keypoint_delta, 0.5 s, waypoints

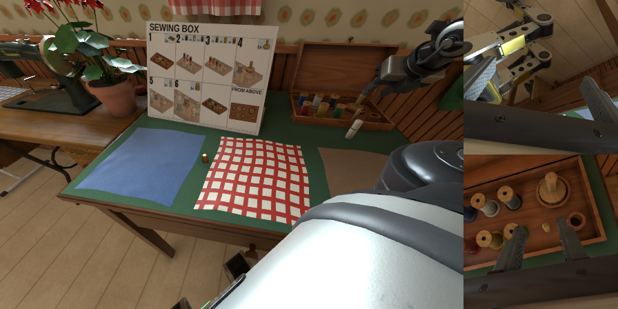R 436 204 462, 13 77 63, 98 0 -21, 41. L -360 212 -149, 35 93 14, -37 0 93, 110. Base. Head -35 46. Camera 1105, 0 72 69, 100 0 0

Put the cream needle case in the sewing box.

R451511445499517477498517475 L500500500 B500500500
